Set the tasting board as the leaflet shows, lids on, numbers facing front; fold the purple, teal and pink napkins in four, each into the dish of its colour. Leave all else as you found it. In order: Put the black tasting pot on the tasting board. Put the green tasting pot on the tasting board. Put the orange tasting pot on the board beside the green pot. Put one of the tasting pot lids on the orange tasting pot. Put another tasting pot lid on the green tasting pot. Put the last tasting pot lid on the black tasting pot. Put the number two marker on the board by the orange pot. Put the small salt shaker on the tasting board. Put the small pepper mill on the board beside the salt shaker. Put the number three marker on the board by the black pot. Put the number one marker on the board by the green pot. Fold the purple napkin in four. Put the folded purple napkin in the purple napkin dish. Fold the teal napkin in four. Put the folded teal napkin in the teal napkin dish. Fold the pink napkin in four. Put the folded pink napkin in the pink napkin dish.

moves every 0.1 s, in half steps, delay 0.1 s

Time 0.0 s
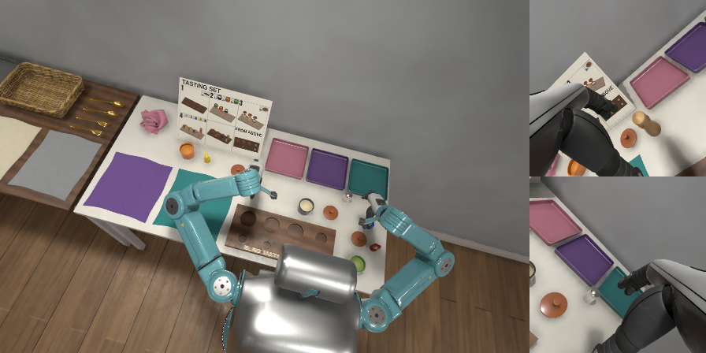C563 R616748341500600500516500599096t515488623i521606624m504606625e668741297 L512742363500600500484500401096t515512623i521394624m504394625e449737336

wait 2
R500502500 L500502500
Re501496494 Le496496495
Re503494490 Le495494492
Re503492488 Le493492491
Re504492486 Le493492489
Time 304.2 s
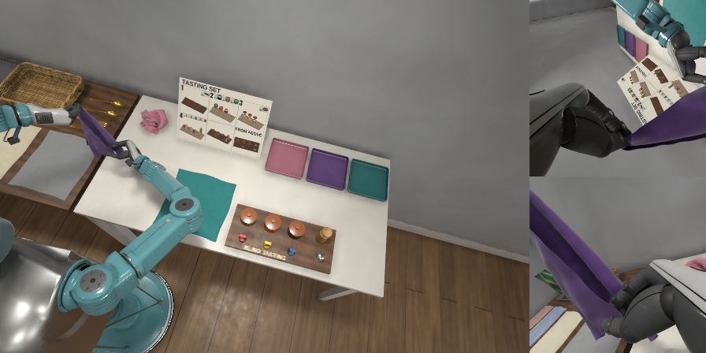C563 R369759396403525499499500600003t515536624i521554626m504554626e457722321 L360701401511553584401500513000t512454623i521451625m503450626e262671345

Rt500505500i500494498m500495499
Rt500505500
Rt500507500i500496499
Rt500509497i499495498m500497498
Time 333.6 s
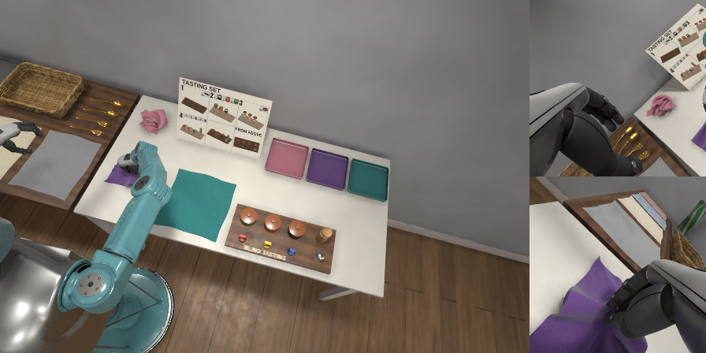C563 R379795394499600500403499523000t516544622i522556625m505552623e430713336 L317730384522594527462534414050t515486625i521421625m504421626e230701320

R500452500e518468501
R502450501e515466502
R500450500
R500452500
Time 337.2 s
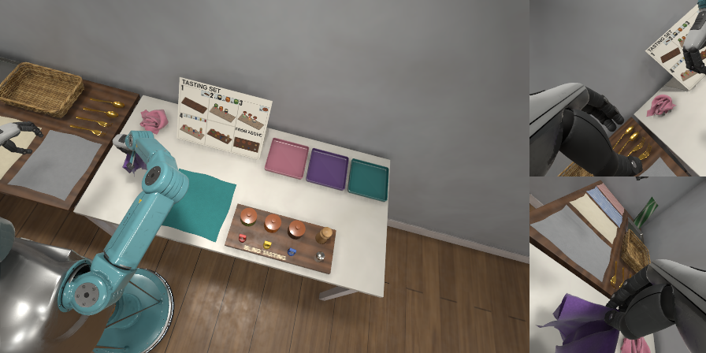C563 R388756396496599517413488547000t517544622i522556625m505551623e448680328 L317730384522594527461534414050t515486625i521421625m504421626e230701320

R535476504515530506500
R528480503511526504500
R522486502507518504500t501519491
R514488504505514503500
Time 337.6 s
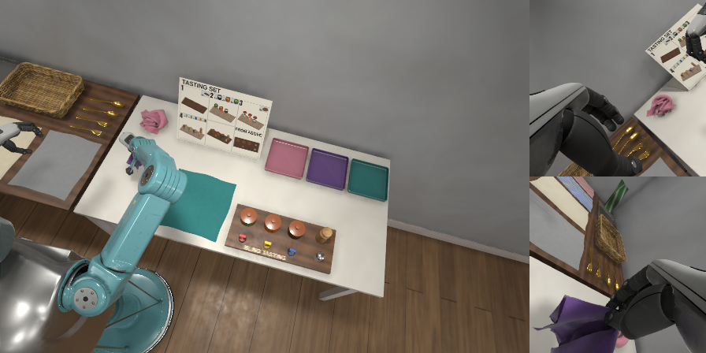C563 R395752397496596527425479562000t517544622i522556625m505551623e450669323 L317730384522594527462534414050t515486625i521421625m504421626e230701320

R514488504505514503500m500496498e502488492
R520488502505518503500e512492488
R533484503504526505500e516490484
R541478506504532505500e516486481
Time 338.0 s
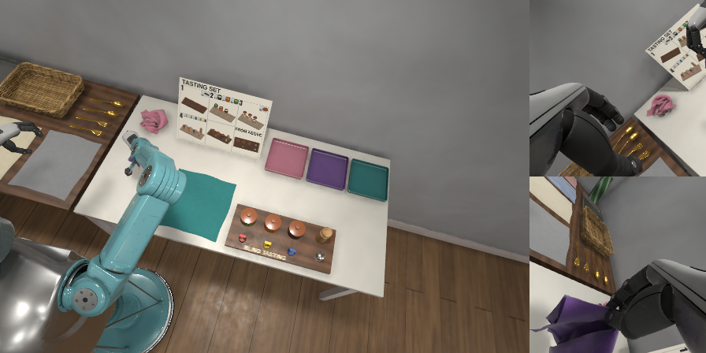C563 R398749398497595531434475570000t517544622i522556625m504551623e450666321 L317730384522594527462534414050t515486625i521421625m504421626e230701320

R542474508503536506500e516486481
R542474508500536507500e513486482
R542474508498536508500e507484483
R542474508498536508500e505484484
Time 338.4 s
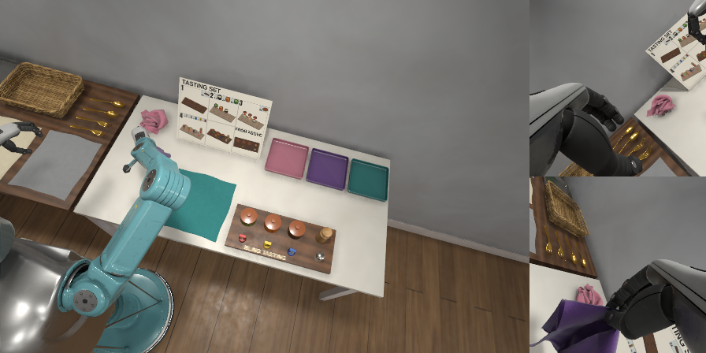C563 R407744400500595533455471584000t517544622i522556625m504551623e454663317 L317730384522594527462534414050t515486625i521421625m504421626e230700320

R542474508498536508500e504484486
R542474508498536508500e503486488
R541474510496536507500e501488491
R541474510496536507500
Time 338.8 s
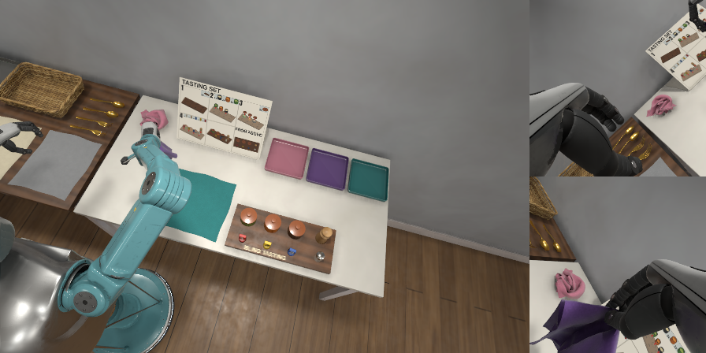C563 R417738401502595530480471594000t517544622i522556625m504551623e455660314 L317730384522594527462534414050t515486625i521421625m504421626e230701320

R542474508498536508500e503490490
R540476507498534508500e510500492
R535478507498528508500e513506494
R528482507497522505500e512508495
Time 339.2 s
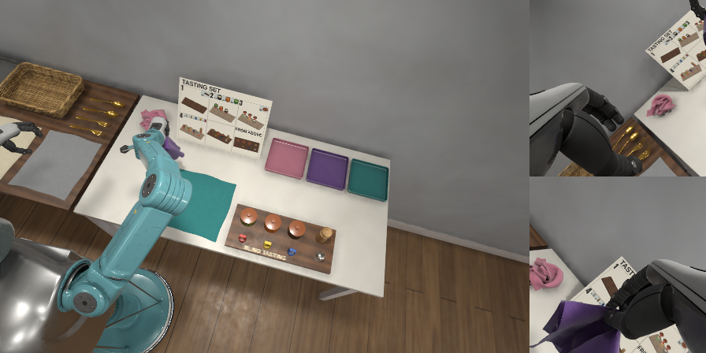C563 R425733403504596527506473596000t517544622i522556625m504551623e456659312 L317730384522594527462534414050t515486625i521421625m504421626e230700320

R520488505499516502500e510510499
R511494502499510502500e507508500
hold
R502498501
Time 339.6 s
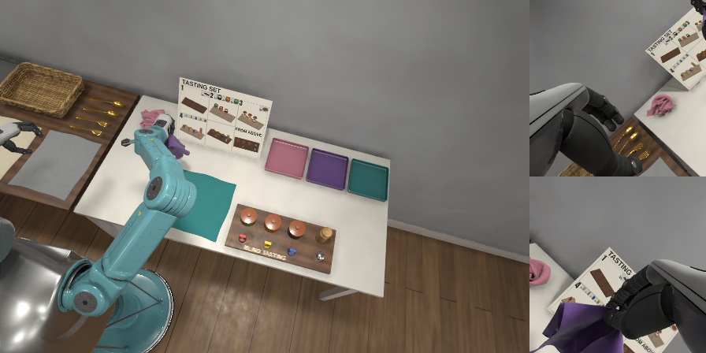C563 R429731404504597525516474595000t517544622i522556625m504551623e458660312 L317730384522594527461534414050t515486625i521421625m504421626e230701320

hold
hold
hold
hold
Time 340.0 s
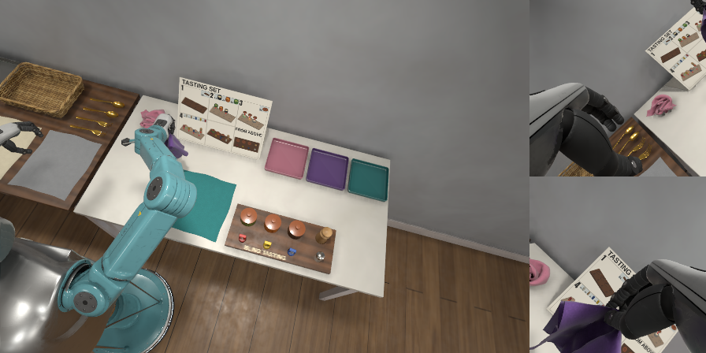C563 R429731404504597525516474595000t517544622i522556625m504551623e458660311 L317730384522594527462534414050t515486625i521421625m504421626e230701320

hold
B500497500
B501492500
B503486499
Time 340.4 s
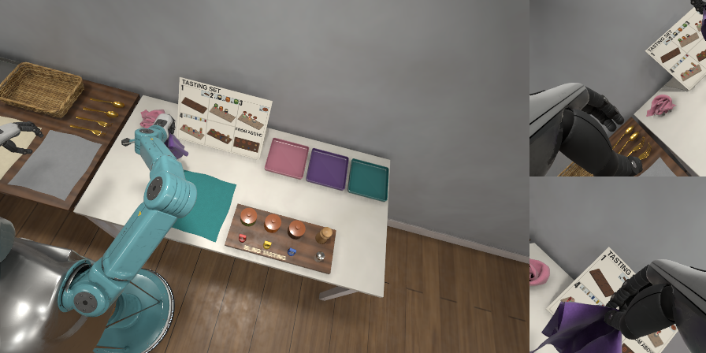C563 R429731404505597525516474595000t517544622i522556625m504551623e458660311 L317730384523594527462534414050t515486625i521421625m504421626e230701320

B505479498
B506472498
B506465499
B507460498
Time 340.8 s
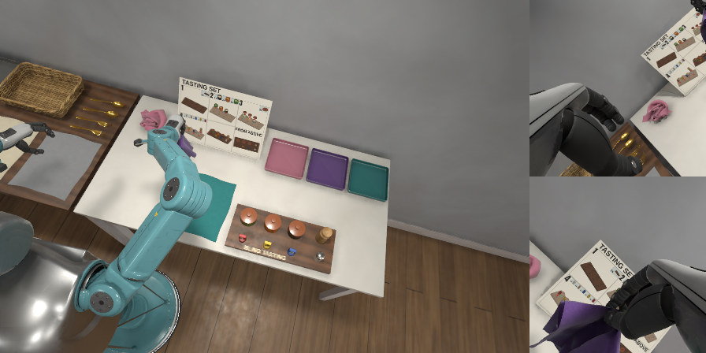C563 R440731404505597525517474595000t517544622i522556625m504551623e467660311 L329730385523594527461534414050t515486625i521421625m504421626e239701321

B509455497
R502502501 B510450497
B511445497
B511441497
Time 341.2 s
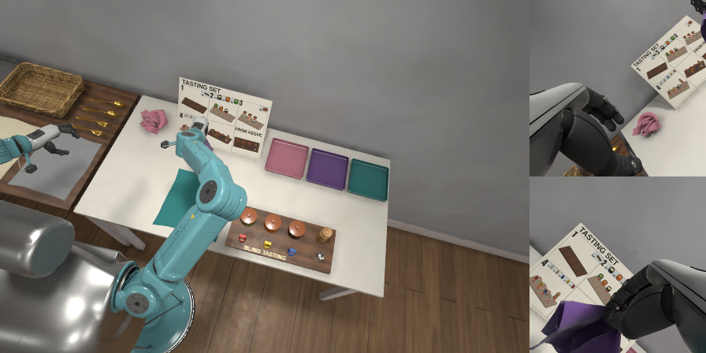C563 R463731404505597525517474595000t517544622i522556625m504551623e488660311 L351730385523594527460534415050t515486625i521421625m504421626e260701322

B512437497
B512434497
B513432496
B513431496
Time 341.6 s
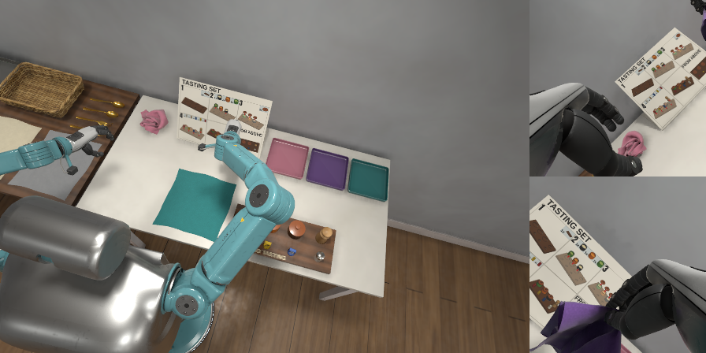C563 R493731403505597525518474595000t517544622i522556625m504551623e516660310 L381730386523594527460534415050t515486625i521421625m504421626e288701323

B514431496
B514430496
B513430496
B513431497
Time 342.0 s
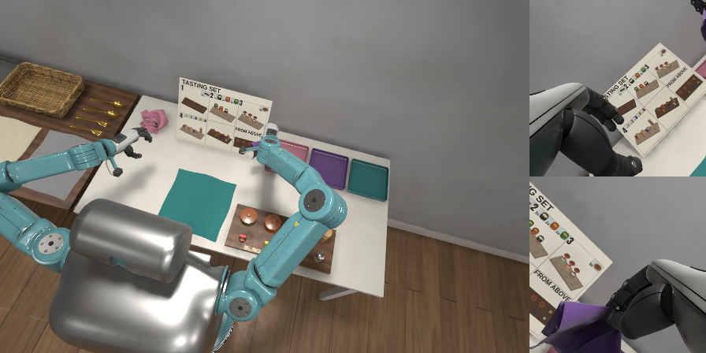C563 R526731402505597525520474595000t517544622i522556625m504551623e548660308 L414730386523594527459534416050t515486625i521421625m504421626e321701325

B513434497
B512436497
B511439496
B511442497
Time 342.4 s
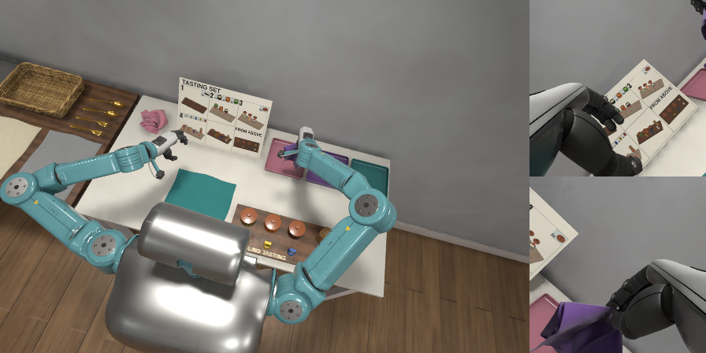C563 R557731400505597525520474594000t517544622i522556625m504551623e579661307 L445730386524594526458534416050t515486625i521421625m504421626e351701325

B511447497
B510451497
B508457497
B507462498
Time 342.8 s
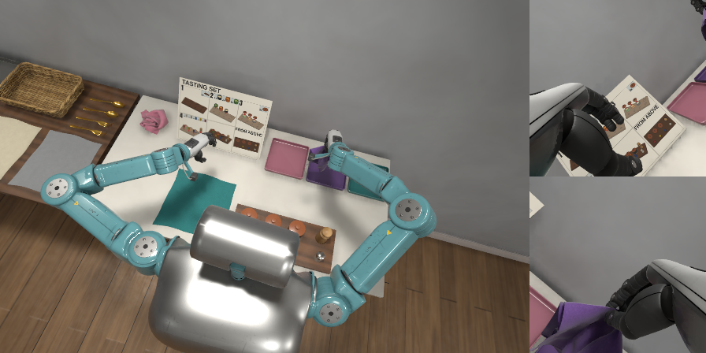C563 R582731399506597525521474594000t517544622i522556625m504551623e604661305 L470730385524594526457534417050t515486625i521421625m504421626e377701326

B506468499
B505474499
B504481499
B502488499
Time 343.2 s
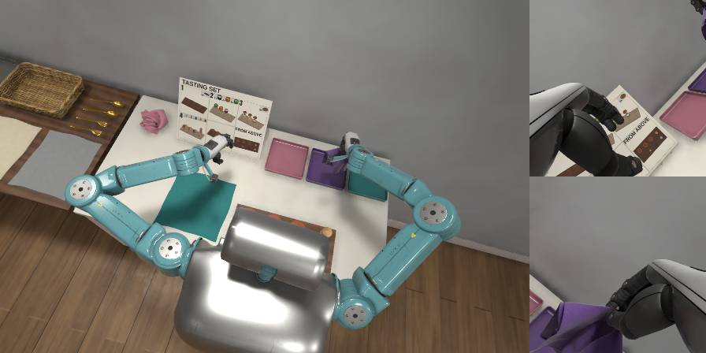C563 R597731398506597525522474594000t517544622i522556625m504551623e619661304 L484730385524594526456534417050t515486625i521421625m504421626e392701326

hold
hold
hold
hold
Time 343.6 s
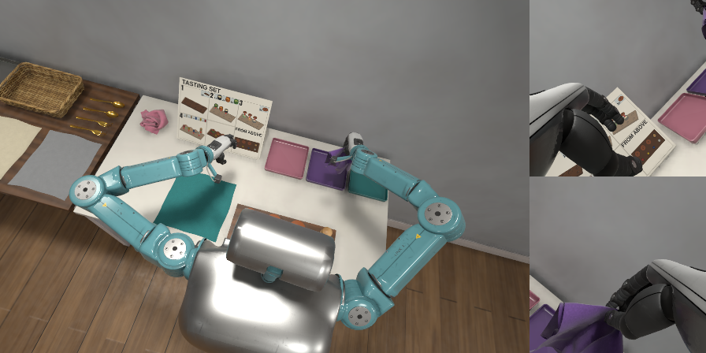C563 R598731397506597525522474594000t517544622i522556625m504551623e622661304 L486730385524594526456534417050t515486625i521421625m504421626e395701326

hold
hold
hold
hold
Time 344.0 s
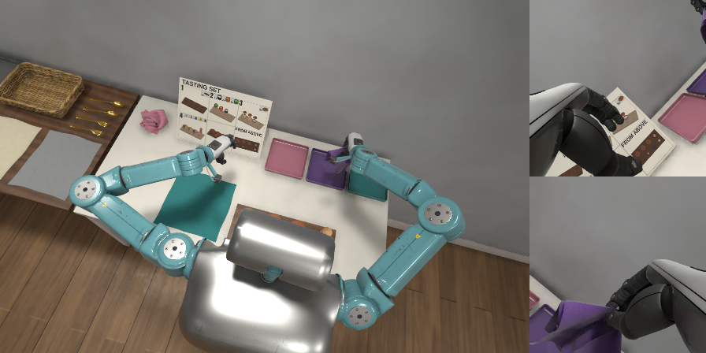C563 R598731398506597525522474594000t517544622i522556625m504551623e622660304 L486730385524594526456534417050t515486625i521421625m504421626e395701326

hold
hold
hold
hold
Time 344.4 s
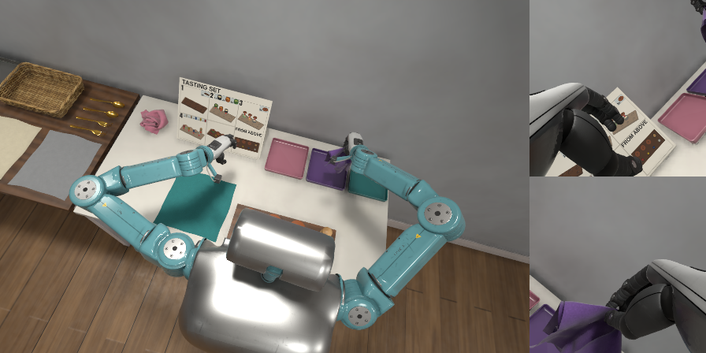C563 R598731398506597525522474594000t517544622i522556625m504551623e622660304 L486730385524594526456534417050t515486625i521421625m504421626e395701326

hold
hold
hold
hold
